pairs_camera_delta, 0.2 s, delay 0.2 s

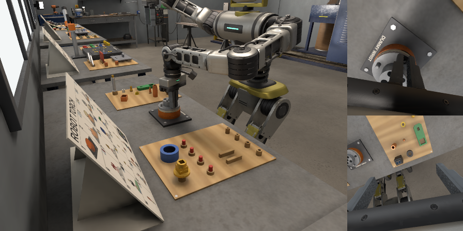R -111 -442 1128, 2 90 44, -30 -42 86, 110. L 0 -45 968, 3 90 44, -64 36 -68, 8. Base. Camera 1236, -2 -90 -44

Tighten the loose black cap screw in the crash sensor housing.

R: position x=+0 y=+0 z=+0 | L: position x=-2 y=+1 z=-1 rotation rx=+0.3 ry=+16.7 rz=+8.5 grip=-8 | base forward=+0 left=+0 turn_left=+0.0
